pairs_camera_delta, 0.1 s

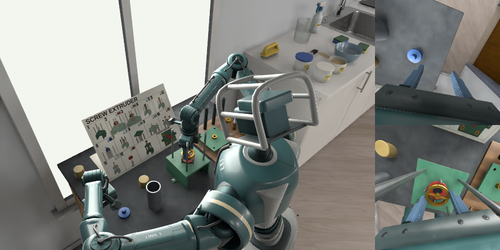R 4 114 1294, -3 74 68, 35 -63 70, 57. L -308 329 1115, -3 73 68, -71 47 -53, 66. Base. Camera 1090, 2 -73 -68

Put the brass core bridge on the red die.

R: position x=+0 y=+6 z=+6 rotation rx=+0.0 ry=-0.1 rz=+0.1 grip=-10 | L: position x=+0 y=+0 z=+0 | base forward=+0 left=+0 turn_left=+0.0
